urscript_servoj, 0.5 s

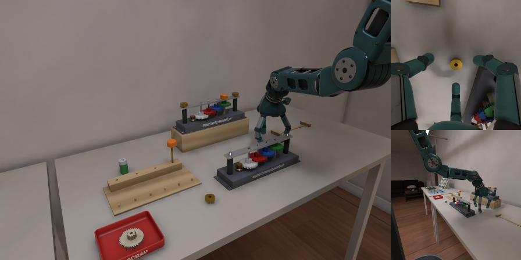R joints 7 13 68 -12 -43 -161, 511 -70 843, 0 0 -100, -94 34 0, 77, tips 0 -54 153, 39 23 153, -37 21 153. Torso joints 836. Base. Camera -151 546 1257, 83 -39 -40, -44 -90 -3
servoj([0.1250, 0.2336, 1.1905, -0.2112, -0.7485, -2.8133])
rq_move(122)
set_thumb([0.000, -0.054, 0.153])
set_index([0.039, 0.023, 0.153])
set_middle([-0.037, 0.021, 0.153])
set_torso([0.836])
set_base([0.000, 0.000, 0.0000])

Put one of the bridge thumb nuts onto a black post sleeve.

servoj([0.1254, 0.2403, 1.1502, -0.2191, -0.7147, -2.8024])
rq_move(181)
set_thumb([0.000, -0.031, 0.153])
set_index([0.025, 0.015, 0.153])
set_middle([-0.023, 0.013, 0.153])
set_base([0.000, 0.000, -0.0002])
